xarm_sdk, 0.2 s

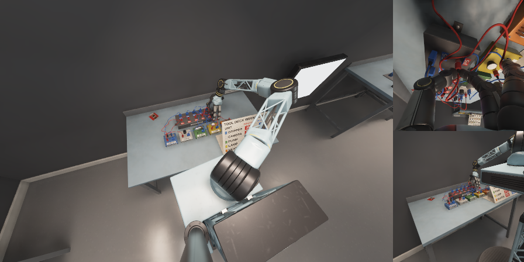R 686 -249 960, -7 42 -91, -99 -17 0, 1, tips 0 -14 176, 30 103 173, 0 10 178, -30 101 174. Camera 3 176 1890, 49 -21 -85, -40 -92 0
arm.set_servo_cartesian([686.4, -249.1, 960.1, -179.9, 25.1, -80.3])
arm.set_gripper_position(3)
arm.move_thumb(0.0, -13.9, 175.5)
arm.move_index(30.3, 102.8, 172.8)
arm.move_middle(0.0, 10.0, 178.2)
arm.move_ring(-30.3, 100.6, 174.0)

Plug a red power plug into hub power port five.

arm.set_servo_cartesian([686.9, -249.7, 955.5, -179.9, 25.0, -80.3])
arm.set_gripper_position(0)
arm.move_thumb(0.0, -1.4, 169.9)
arm.move_index(30.3, 99.1, 174.7)
arm.move_middle(0.0, -9.6, 169.0)
arm.move_ring(-30.3, 97.6, 175.0)
